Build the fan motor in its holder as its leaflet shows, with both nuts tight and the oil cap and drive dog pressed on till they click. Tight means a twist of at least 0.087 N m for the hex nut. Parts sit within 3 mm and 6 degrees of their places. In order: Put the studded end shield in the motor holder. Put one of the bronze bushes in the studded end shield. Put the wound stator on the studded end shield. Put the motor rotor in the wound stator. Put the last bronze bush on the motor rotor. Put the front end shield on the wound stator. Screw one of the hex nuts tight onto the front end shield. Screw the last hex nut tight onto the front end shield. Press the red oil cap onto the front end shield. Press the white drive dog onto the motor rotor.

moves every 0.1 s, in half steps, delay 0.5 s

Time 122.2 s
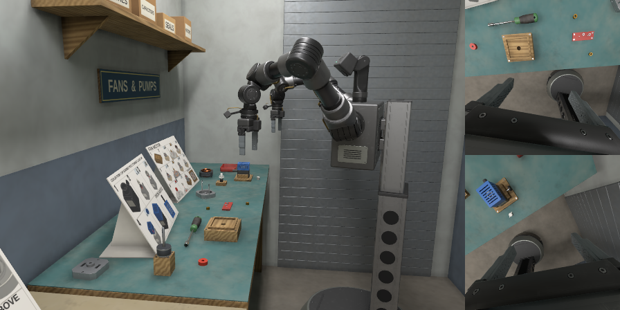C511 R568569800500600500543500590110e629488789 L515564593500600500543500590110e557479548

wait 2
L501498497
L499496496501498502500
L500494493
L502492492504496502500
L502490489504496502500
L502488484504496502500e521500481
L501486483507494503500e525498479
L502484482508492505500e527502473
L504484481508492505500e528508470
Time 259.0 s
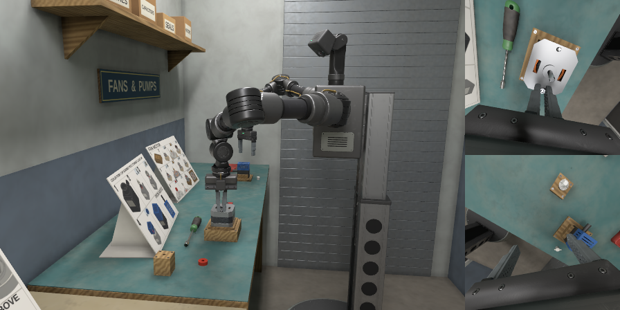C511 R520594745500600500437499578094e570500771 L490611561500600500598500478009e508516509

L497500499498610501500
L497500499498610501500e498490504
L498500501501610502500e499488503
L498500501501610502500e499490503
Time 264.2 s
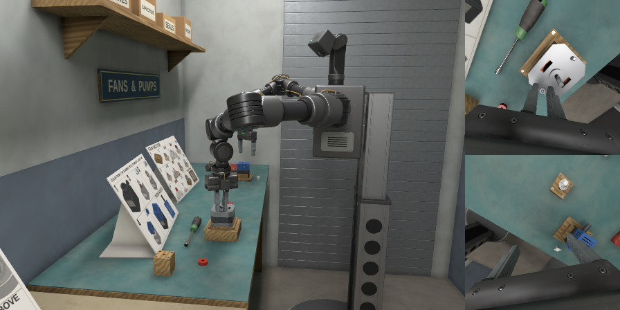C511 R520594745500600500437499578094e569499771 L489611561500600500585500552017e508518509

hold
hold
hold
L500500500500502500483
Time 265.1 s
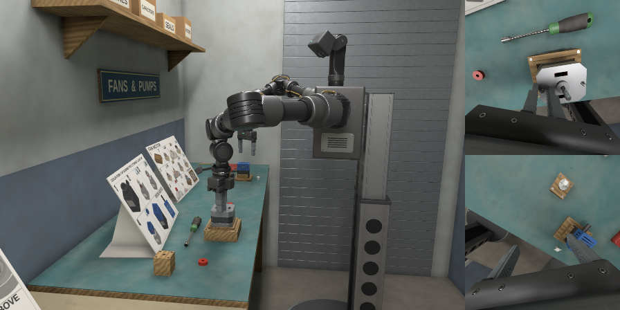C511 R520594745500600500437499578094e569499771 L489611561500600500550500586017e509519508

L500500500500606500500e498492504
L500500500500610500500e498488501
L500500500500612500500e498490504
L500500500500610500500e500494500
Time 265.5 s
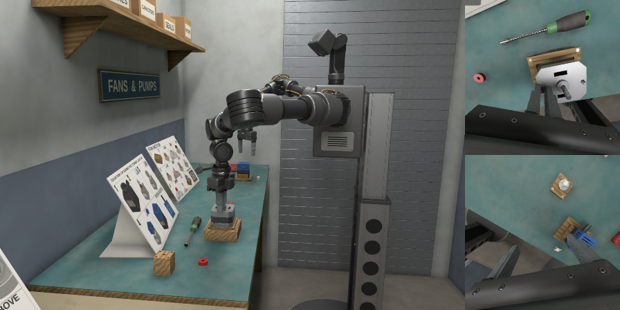C511 R520594745500600500437499578094e569499771 L489611561500600500559500581009e508518509

L499500498501608502500e502492499
L499500498501612502500
L499500498498610501500
L499500498498610501500
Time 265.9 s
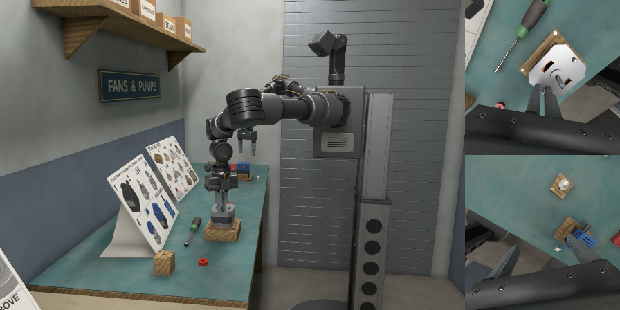C511 R520594745500600500437499578094e569499771 L490611561500600500600500508009e508516509

L499500498500610500500e498490504
L499500498500612500500e498488504
L499498498501610502500e501490502
L497498499501610502500e501492502
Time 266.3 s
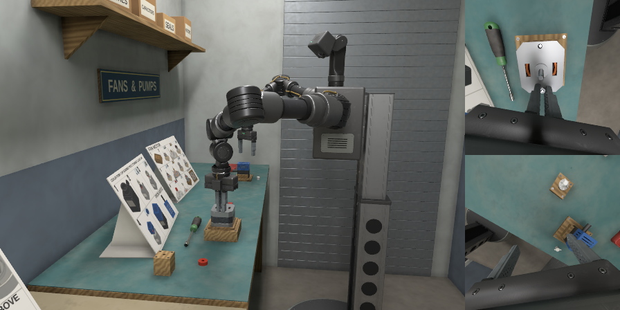C511 R520593745500600500437499578094e570500771 L490611561500600500576500435009e508515510

L497498499500610500500e499492503
L500498500500612500500e498490504
L500498500501610502500e499492503
L500498500501612502500e499492503
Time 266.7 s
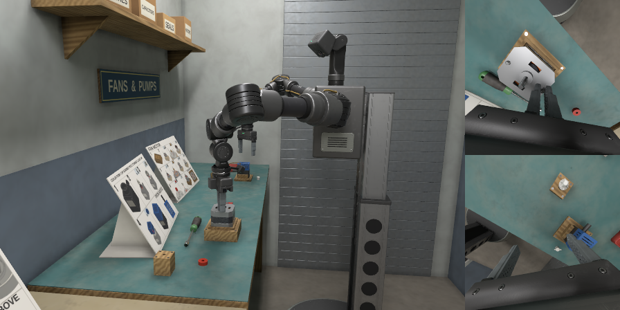C511 R520594745500600500437499578094e569499771 L490611561500600500506500400009e508513510

L500498500500612500500e499498503
L500500500500610500500e501508497
L500498500500610500500e502510496
L500498500500610500500e500502500
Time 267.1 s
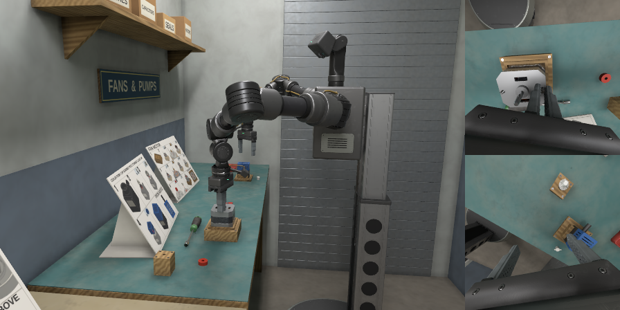C511 R520593745500600500437499578094e569499771 L490611561500600500434500425009e507512511

L500498500500612500500e499494503
L500498500500612500500e499490503
L500500500500612500500e499492503
L500500500500604500500e499492503
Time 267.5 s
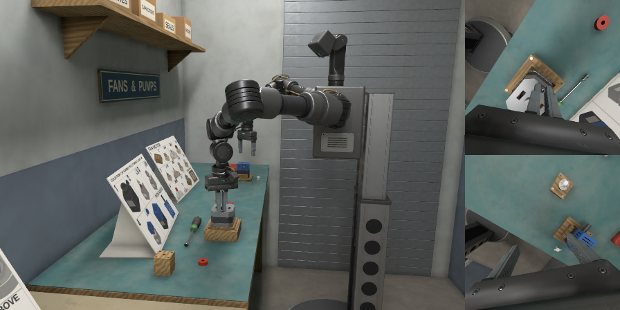C511 R520593745500600500437499578094e569499771 L490611561500600500401500485009e507512511

L500500500500566500500
L500500500500528500500
hold
hold
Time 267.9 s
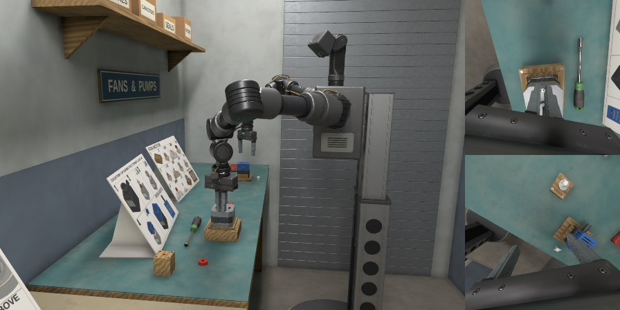C511 R520594745500600500437499578094e569499771 L489611561500600500421500561009e507511511

L500500500500498500515
L500500500500494500508
L500500500500492500500
L500500500500484500500
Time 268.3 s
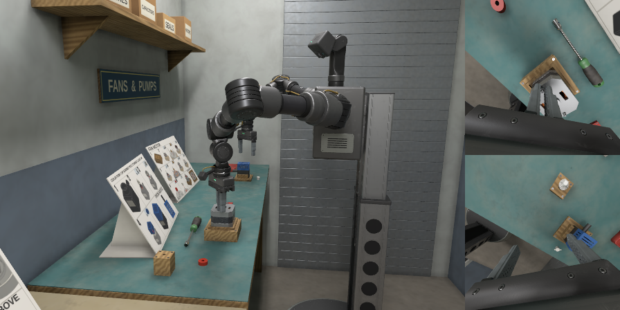C511 R520594745500600500437499578094e570500771 L489611561500600500451500587009e507510512

L500500500500450500500
L500500500500414500500
L500500500500396500500
L500500500500388500500e501504497
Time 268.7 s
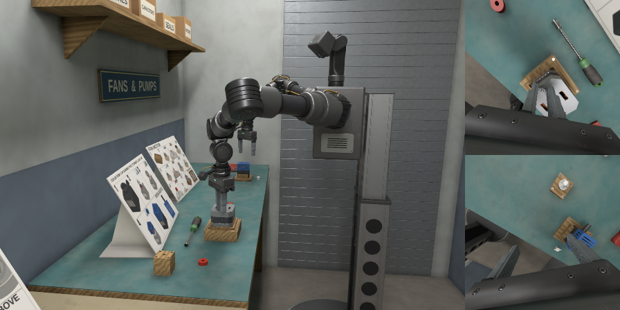C511 R520594745500600500437499578094e570500771 L489611561500600500449500586024e507511512

L500500500500390500500e501502497
L500500500500390500500e501504497
L502500499500390500500e502506496
L500498500500390500500
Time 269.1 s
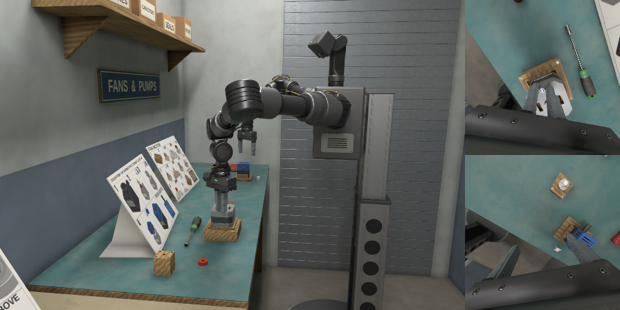C511 R520594745500600500437499578094e570500771 L489611561500600500417500556017e507512511

L500498500500388500500
L500500500500390500500
L502502499500390500500
L500500500500390500500e500504500
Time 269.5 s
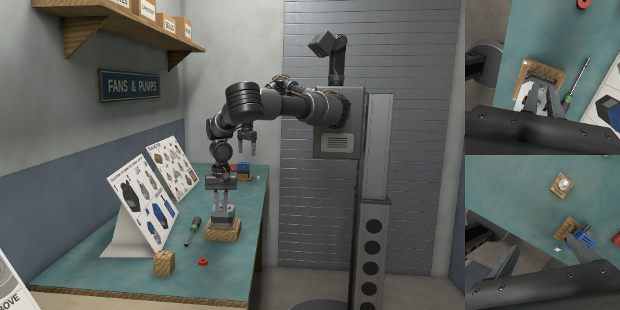C511 R520594745500600500437499578094e569499771 L489611561500600500402500481017e508513510

L500500500500390500500e500500500
L501500502500390500500e500506500
L501500502500390500500e500508500
L500500500500390500500e500506500
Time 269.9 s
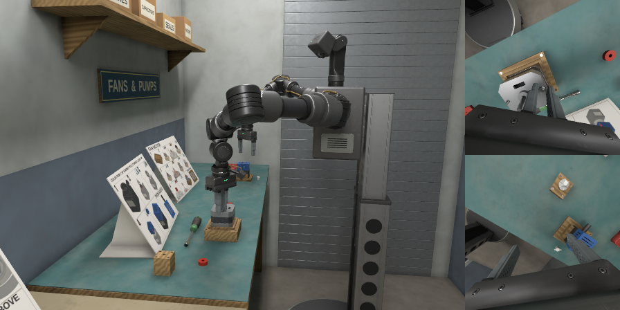C511 R520594745500600500437499578094e570500771 L489611561500600500446500416017e508515509

L500500500500390500500e500506500
L500500500500390500500e501506497
L500500500500390500500e501506497
L502500499500390500500e501504497
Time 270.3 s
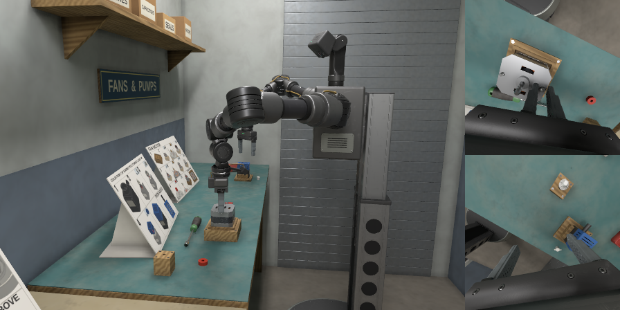C511 R520594745500600500437499578094e570500771 L489611561500600500523500403017e508516509

L502500499500388500500
L500500500500388500500
L500500500502388499500
L500500500502390499500e501492502
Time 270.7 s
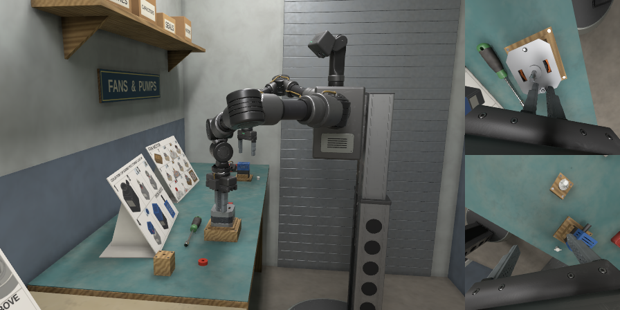C511 R520594745500600500437499578094e569499771 L489611561500600500585500447017e508517509

L500500500500390500500e498484504
L500498500500398500500e499490503
L500498500500434500500
hold
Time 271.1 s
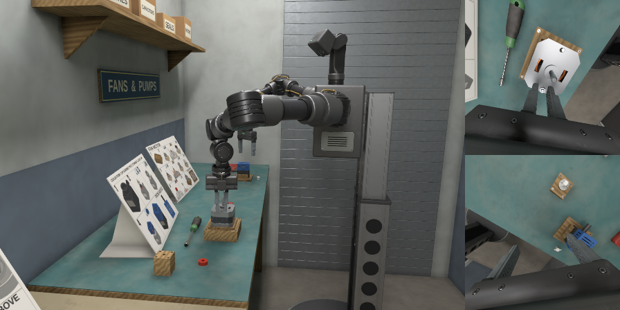C511 R520594745500600500437499578094e569499771 L489611561500600500597500525017e509519508

hold
hold
hold
L500500500500502500483
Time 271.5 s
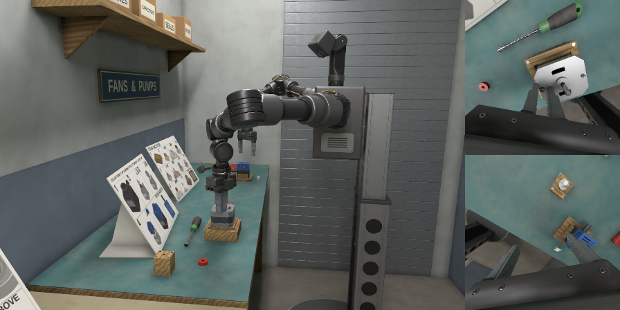C511 R520594745500600500437499578094e570500771 L489611561499600500554500584017e509517509

L500500500500504500500
L500500500500506500500
L500500500500516500500
L500500500500550500500
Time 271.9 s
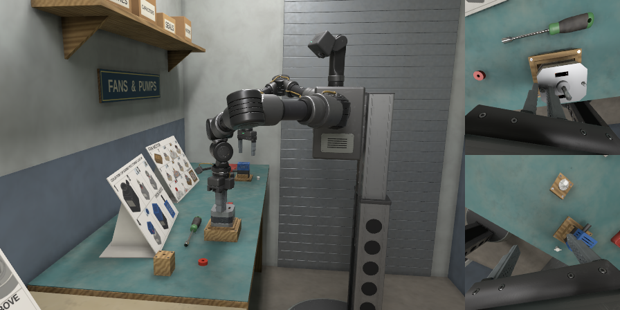C511 R520594745500600500437499578094e570500771 L489611561500600500551500586017e508517509

L502500499500586500500
L502500499500606500500e499492503
L500500500500610500500e498488504
L500500500500610500500e498490504
